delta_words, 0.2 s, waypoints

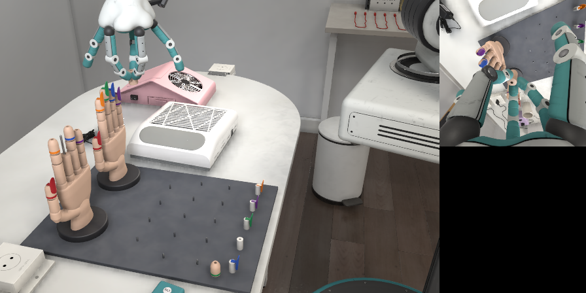R -173 311 843, -2 100 4, -1 4 -100, 11, tips 0 -12 146, 89 -29 145, 7 11 146, -8 13 146, -96 -31 142. Camera 598, 0 50 87, 100 1 0

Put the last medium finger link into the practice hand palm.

R left 14 up 6 near 16 tipnear 1 ccw 9 tipright 1 close 1t500526480i500500500m486478482r513475480l500500500
